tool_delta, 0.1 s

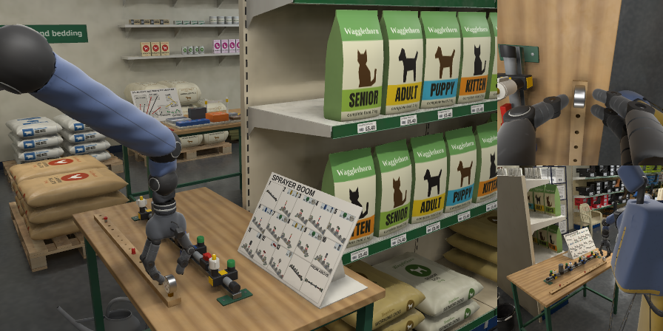R -230 633 1145, 0 100 0, -84 0 -54, 40, tips 0 -32 177, 15 31 178, -15 30 178. Base. Camera 1584, 0 28 96, 100 1 0

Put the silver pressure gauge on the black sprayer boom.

R499499501500500500501t500500499i500500500m500500500 B500500500
